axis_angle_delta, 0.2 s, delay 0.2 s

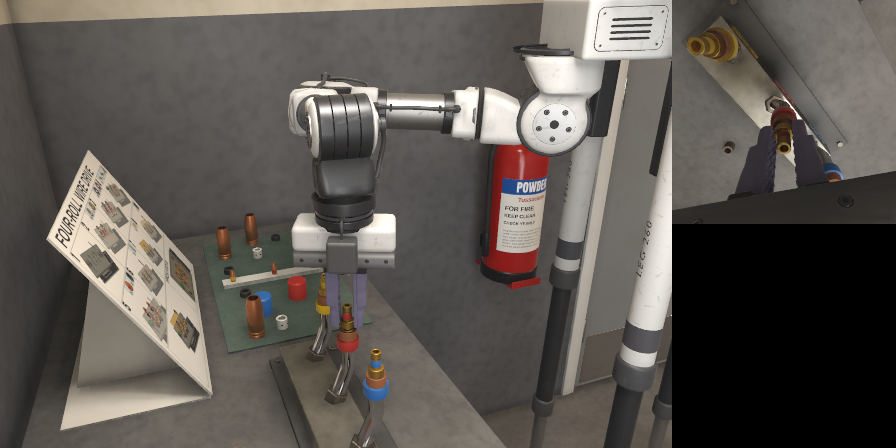R 557 322 152, 0 0 -100, -100 6 0, 16. Base. Camera 534 868 494, 5 -92 -38, -100 -5 -3

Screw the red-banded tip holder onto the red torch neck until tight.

position: 0.0 0.0 -0.1; rotation: 0.00 0.00 -1.00 40.9; gripper: 0.9
